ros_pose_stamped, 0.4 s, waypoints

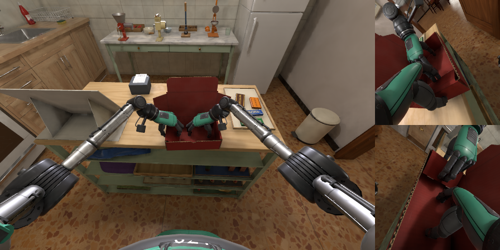R 550 -37 836, 0 1 -100, 15 99 1, 80, tips 16 -1 124, 23 95 126, 6 93 124, -10 41 65, -21 39 59. L 525 95 866, 7 -6 -100, -15 99 -7, 47, tips 17 -16 124, 23 -77 125, 6 -77 125, -10 -41 61, -21 -41 55. Base. Head 2 45. Camera 96 3 1395, 68 3 -73, 4 -100 0
right_pose: {position: {x: 0.5503, y: -0.0374, z: 0.8362}, orientation: {x: 0.077, y: 0.997, z: 0.003, w: 0.001}}
right_gripper: {position: 0.0795}
right_thumb: {thumb_x: 0.0156, thumb_y: -0.0007, thumb_z: 0.1241}
right_index: {index_x: 0.0227, index_y: 0.0948, index_z: 0.1257}
right_middle: {middle_x: 0.0055, middle_y: 0.0928, middle_z: 0.1242}
right_ring: {ring_x: -0.0097, ring_y: 0.0407, ring_z: 0.0650}
right_little: {little_x: -0.0212, little_y: 0.0389, little_z: 0.0587}
left_pose: {position: {x: 0.5254, y: 0.0951, z: 0.8663}, orientation: {x: -0.075, y: 0.996, z: -0.030, w: 0.034}}
left_gripper: {position: 0.0468}
left_thumb: {thumb_x: 0.0172, thumb_y: -0.0156, thumb_z: 0.1243}
left_index: {index_x: 0.0233, index_y: -0.0773, index_z: 0.1253}
left_middle: {middle_x: 0.0060, middle_y: -0.0774, middle_z: 0.1250}
left_ring: {ring_x: -0.0095, ring_y: -0.0410, ring_z: 0.0607}
left_little: {little_x: -0.0210, little_y: -0.0406, little_z: 0.0549}
base: {forward: 0.0000, left: 0.0000, turn_left: 0.000}
head: {pan: 0.038, tilt: 0.785}

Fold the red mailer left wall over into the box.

right_pose: {position: {x: 0.5463, y: -0.0410, z: 0.8200}, orientation: {x: 0.072, y: 0.997, z: -0.008, w: -0.006}}
right_gripper: {position: 0.0774}
right_thumb: {thumb_x: 0.0154, thumb_y: 0.0013, thumb_z: 0.1248}
right_index: {index_x: 0.0238, index_y: 0.0930, index_z: 0.1261}
right_middle: {middle_x: 0.0064, middle_y: 0.0934, middle_z: 0.1250}
right_little: {little_x: -0.0210, little_y: 0.0389, little_z: 0.0588}
left_pose: {position: {x: 0.5358, y: 0.1021, z: 0.8659}, orientation: {x: -0.054, y: 0.993, z: 0.020, w: 0.107}}
left_gripper: {position: 0.0179}
left_thumb: {thumb_x: 0.0147, thumb_y: -0.0355, thumb_z: 0.1211}
left_index: {index_x: 0.0225, index_y: -0.0675, index_z: 0.1239}
left_middle: {middle_x: 0.0062, middle_y: -0.0664, middle_z: 0.1231}
left_ring: {ring_x: -0.0096, ring_y: -0.0413, ring_z: 0.0605}
left_little: {little_x: -0.0206, little_y: -0.0406, little_z: 0.0549}
head: {pan: 0.035, tilt: 0.784}
